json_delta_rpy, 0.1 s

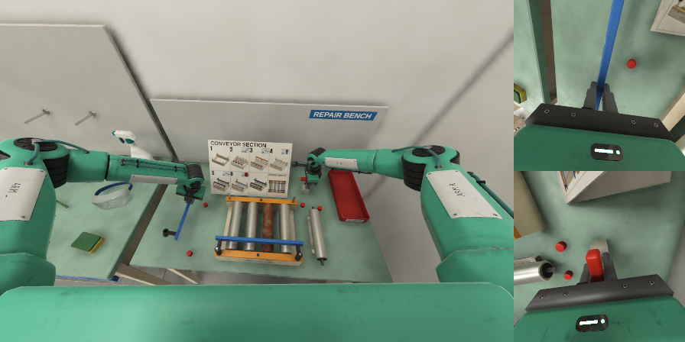R 672 -273 928, 0 0 -100, 100 -7 0, 15. L 553 311 972, 3 35 -94, -7 -93 -35, 11. Base. Camera 135 -1 1674, 65 0 -76, -1 -100 0

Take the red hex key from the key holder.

{"right": {"grip": 0.00}, "left": {"position": {"x": 0.6, "y": 0.1, "z": -18.6}, "grip": 0.00}}
